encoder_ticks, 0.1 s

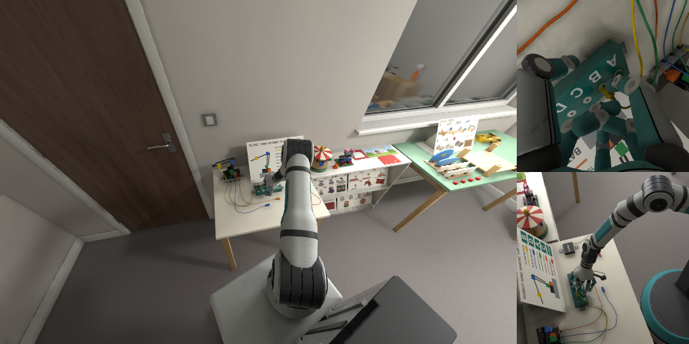R joints 37 65 85 70 30 -85, 648 -294 56, 51 21 -83, 85 -29 45, 53, tips 0 -61 146, 19 -7 147, -12 -18 92, -12 17 147, 14 5 119. Torso joints 737. Base. Camera 12 142 966, 60 -37 -71, -52 -86 0
2470,2789,3010,2843,2393,1076,53,0,-61,146,19,-7,147,-12,-18,92,-12,17,147,14,5,119,737,0,0,2048

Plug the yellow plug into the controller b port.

2478,2777,3024,2839,2397,1072,53,0,-61,146,20,-7,147,-12,-17,94,-12,16,147,16,6,115,737,0,0,2048
